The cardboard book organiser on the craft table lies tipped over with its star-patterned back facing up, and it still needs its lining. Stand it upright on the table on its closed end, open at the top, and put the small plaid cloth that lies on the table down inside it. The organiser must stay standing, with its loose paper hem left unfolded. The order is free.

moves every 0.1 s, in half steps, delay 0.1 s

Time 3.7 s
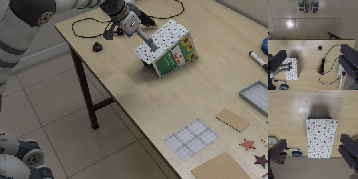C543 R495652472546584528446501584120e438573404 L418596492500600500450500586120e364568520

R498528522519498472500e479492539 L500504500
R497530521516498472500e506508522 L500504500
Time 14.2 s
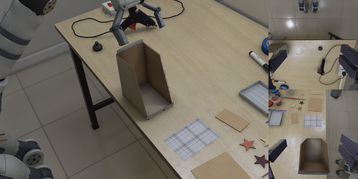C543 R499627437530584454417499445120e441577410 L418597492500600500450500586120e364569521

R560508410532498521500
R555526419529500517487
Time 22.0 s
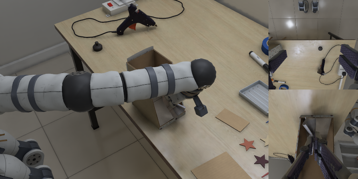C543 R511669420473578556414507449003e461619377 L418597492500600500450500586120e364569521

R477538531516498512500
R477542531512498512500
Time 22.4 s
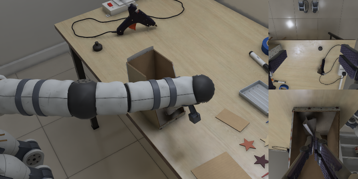C543 R507677427465569564415505448003e461625378 L418597492500600500450500586120e364569521

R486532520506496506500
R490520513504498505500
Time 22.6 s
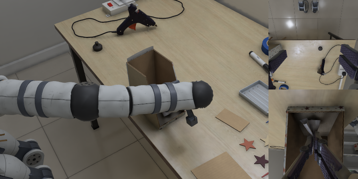C543 R505680429463567565415504447003e462628380 L418597492500600500450500586120e364569521

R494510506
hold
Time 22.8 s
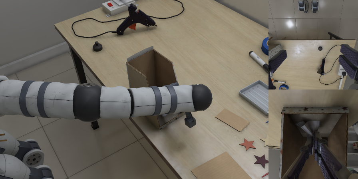C543 R504681430461565565415503447003e462629380 L418597492500600500450500586120e364569521

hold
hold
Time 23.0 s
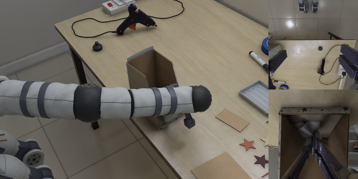C543 R504681430461565565415503447003e462629380 L418597492500600500450500586120e364569521

R500500500500500500535
hold
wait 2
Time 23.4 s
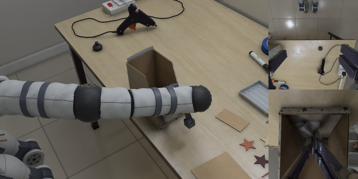C543 R504682430461565565415503447005e462629380 L418597492500600500450500586120e364569521

hold
hold
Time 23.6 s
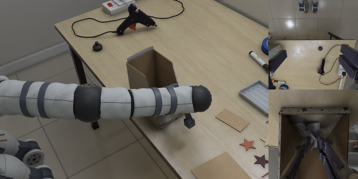C543 R504682430461565565415503447038e462629380 L418597492500600500450500586120e364569521

R504494498499500497500
R509482489498502496500
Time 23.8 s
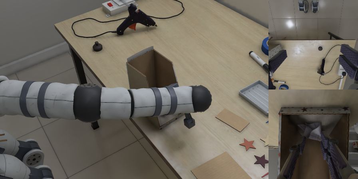C543 R504682430461565565415503447038e462629380 L418597492500600500450500586120e364569521

R518464478495504492500
R524450468492506490500
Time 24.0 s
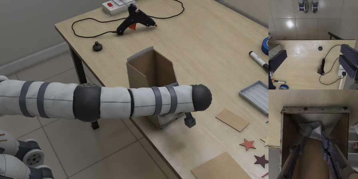C543 R506678428464567565415505448038e461627379 L418597492500600500450500586120e364569521

R528438461489506487500
R530434457486506485500
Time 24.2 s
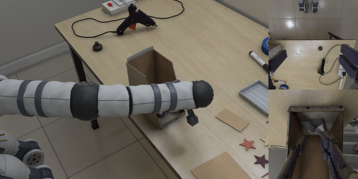C543 R508674425467570564414506449038e461623377 L418597492500600500450500586120e364569521

R531432455482504480500
R534434455476504477500
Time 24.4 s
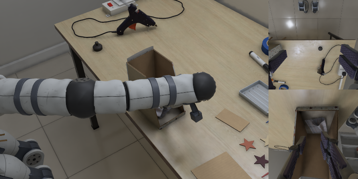C543 R511667421472574561414509450038e460618376 L418597492500600500450500586120e364569521

R536432451473506475500
R536432451471506474500
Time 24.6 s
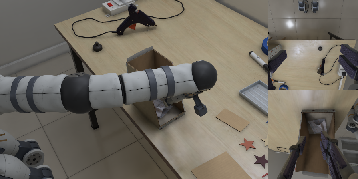C543 R514661416480581555414512451038e459613375 L418597492500600500450500586120e364569521

R531438455475504476500
R526450464479502481500
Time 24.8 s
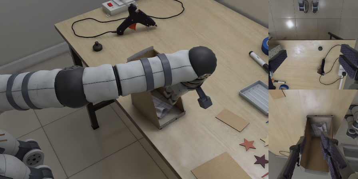C543 R519653411490588546414516452038e457608375 L418597492500600500450500586120e364569521

R518470478487502487500
hold
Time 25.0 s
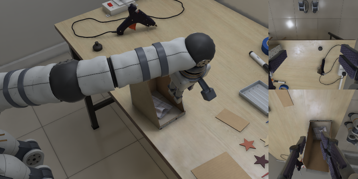C543 R520650408494590543414517451038e457606376 L418597492500600500450500586120e364569521

hold
R500500500
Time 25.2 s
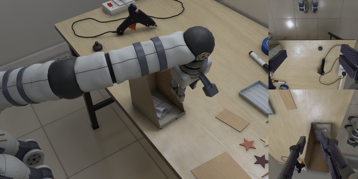C543 R521649408496591541414518451038e457605376 L418597492500600500450500586120e364569521

hold
hold
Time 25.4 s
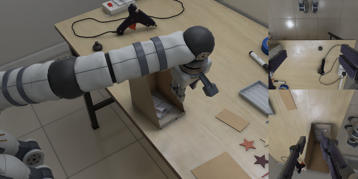C543 R521649408496591541414518451038e457605376 L418597492500600500450500586120e364569521

hold
hold
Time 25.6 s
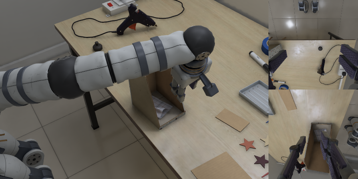C543 R521649408496591541414518451038e457605376 L418597492500600500450500586120e364569521

hold
hold
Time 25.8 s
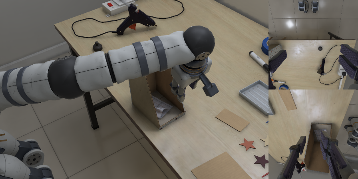C543 R521649408496591541415518451038e457605376 L418597492500600500450500586120e364569521

hold
hold
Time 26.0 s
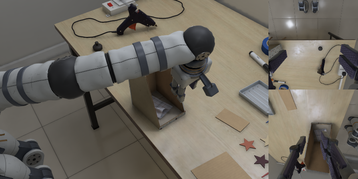C543 R521649408496591541415518451038e457605376 L418597492500600500450500586120e364569521

done
